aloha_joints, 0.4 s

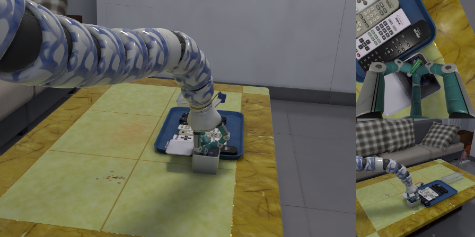R joints 66 19 -24 5 152 21 -51, 840 -605 51, 32 -19 -93, -84 -51 -18, 6, tips 0 -16 132, 8 6 130, -5 5 131. Torso joints 350. Camera -333 -673 594, 92 13 -36, 15 -99 4
[1.158, 0.326, -0.415, 0.085, 2.655, 0.372, -0.890, 0.04, 0.000, -0.016, 0.132, 0.008, 0.006, 0.130, -0.005, 0.005, 0.131, 0.350]

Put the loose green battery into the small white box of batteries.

[1.145, 0.329, -0.403, 0.078, 2.666, 0.362, -0.881, 0.00, 0.000, -0.011, 0.129, 0.004, 0.002, 0.127, -0.002, 0.001, 0.127, 0.350]
